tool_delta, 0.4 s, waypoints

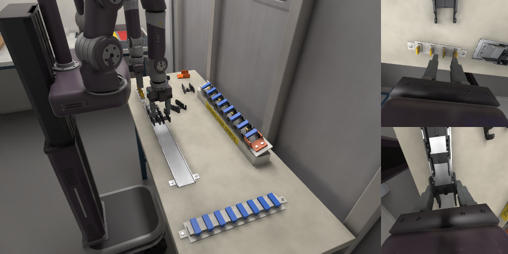R -118 575 888, 1 100 -1, 90 0 43, 55. L -257 584 1175, 1 100 -1, 32 -1 -95, 32. Base. Camera 658, 1 59 81, 100 -2 0

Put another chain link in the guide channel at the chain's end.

R511493514500501509490 L500496515501500497501 B500500500
